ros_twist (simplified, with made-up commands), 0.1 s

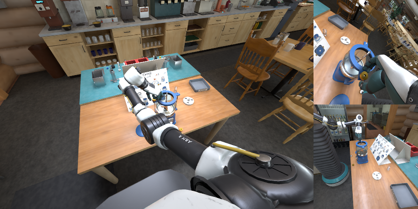R 565 -250 288, 0 0 -100, -31 -95 0, 35, tips 15 22 124, 23 72 125, 7 71 125, -10 40 66, -21 39 59. Base. Head -25 48. Camera 65 -36 839, 61 -28 -74, -42 -91 0

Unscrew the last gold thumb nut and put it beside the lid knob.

twist: {linear: {x: 0.000, y: 0.000, z: 0.000}, angular: {x: 0.00, y: 0.00, z: 0.00}}
gripper: {position: 0.035}
thumb: {thumb_x: 0.000, thumb_y: 0.000, thumb_z: 0.000}
index: {index_x: 0.000, index_y: 0.000, index_z: 0.000}
middle: {middle_x: 0.000, middle_y: 0.000, middle_z: 0.000}
ring: {ring_x: 0.000, ring_y: 0.000, ring_z: 0.000}
little: {little_x: 0.000, little_y: 0.000, little_z: 0.000}
cmd_vel: {linear: {x: 0.000, y: 0.000}, angular: {z: 0.00}}
head: {pan: 0.00, tilt: 0.00}
